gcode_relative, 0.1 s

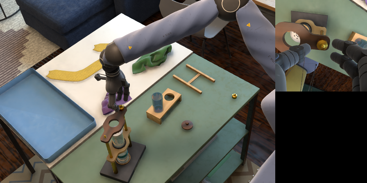R 762 194 363, 0 1 -100, 57 -82 0, 42, tips 0 -33 177, 15 31 178, -15 31 178. Camera -234 614 1576, 60 -31 -73, -56 -82 -11

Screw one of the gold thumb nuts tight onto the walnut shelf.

G91 G1 X-0.3 Y-0.1 Z-2.8 A0.0 B0.0 C0.0 S41.3
